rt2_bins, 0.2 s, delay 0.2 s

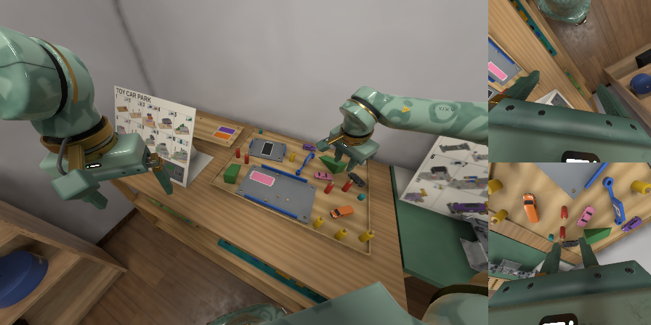R 430 -415 159, 5 -30 -95, 98 21 -1, 36. L 386 139 263, -1 -1 -100, -1 100 -1, 110. Base. Head -15 47. Camera 169 -20 533, 67 -17 -73, -25 -97 0

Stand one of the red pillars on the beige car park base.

0 123 113 116 126 127 101 172 128 128 128 128 128 128 0 128 128 128 128 128
